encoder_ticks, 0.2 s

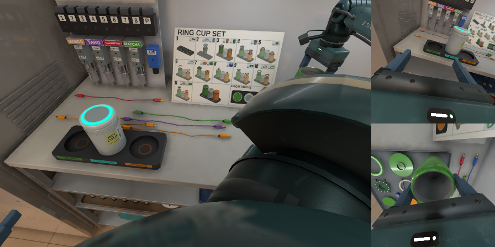R joints 81 115 -80 66 -87 93 -99, 119 -756 160, 0 0 -100, 77 -64 0, 92. L joints 48 72 -81 129 -56 -13 -61, 433 129 128, 66 -73 -18, -74 -67 0, 105. Torso joints 405. Base. Head -48 46. Camera 84 -60 484, 47 -52 -72, -74 -67 0
2972,3362,1135,2802,1057,3108,921,92,2597,2871,1124,3511,1415,1903,1350,105,405,0,0,2048,1505,2568

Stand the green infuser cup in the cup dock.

2974,3415,1137,2896,1066,3111,964,83,2598,2874,1126,3514,1415,1904,1352,105,403,0,0,2048,1506,2568
